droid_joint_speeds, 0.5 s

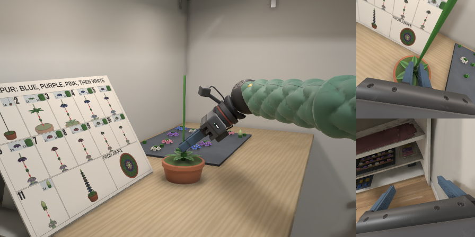R joints -35 -1 1 142 1 -50 -1, 454 -242 565, 84 0 -54, 0 -100 0, 110. L joints 89 59 -94 108 38 -73 -99, 887 397 849, 71 29 -64, 38 -92 0, 13. Torso joints 480. Base. Camera 492 1173 1082, 46 -87 -18, -88 -47 1

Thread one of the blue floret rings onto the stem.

[0.00, 0.00, 0.00, 0.00, 0.00, 0.00, 0.00, 0.00, 0.00, 0.00, 0.00, 0.00, 0.00, 0.00, 0.00, 0.74, 0.000, 0.000, 0.000, 0.000]
